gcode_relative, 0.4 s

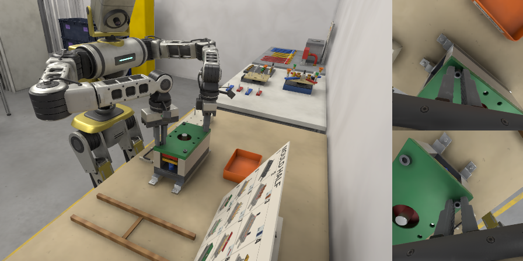R 405 -177 993, 0 0 -100, -49 -87 0, 12. L 488 5 993, -1 0 -100, 51 -86 0, 12. Base. Camera 832 -778 1436, -39 79 -47, 88 47 6

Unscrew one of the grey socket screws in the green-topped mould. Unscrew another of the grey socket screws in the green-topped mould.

T1 G91 G1 X-0.3 Y-0.4 Z0.1 A0.0 B0.0 C51.5 S0.0
T2 G91 G1 X0.9 Y0.3 Z0.3 A0.0 B0.0 C51.3 S0.5
